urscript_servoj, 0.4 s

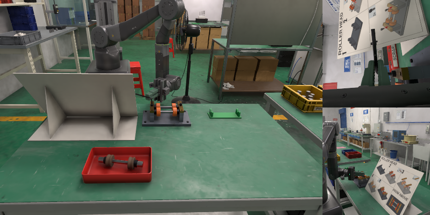R joints -57 75 103 -82 90 88, 472 213 110, 76 -65 0, 0 0 -100, 6. Torso joints 532. Base. Camera 1335 141 504, -88 13 -46, 14 99 2
servoj([-0.9952, 1.3124, 1.7913, -1.4353, 1.5756, 1.5377])
rq_move(240)
set_torso([0.532])
set_base([0.000, 0.000, 0.0000])

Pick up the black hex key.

servoj([-1.0041, 1.3219, 1.7507, -1.3820, 1.5858, 1.5048])
rq_move(255)
set_base([0.000, 0.000, -0.0001])
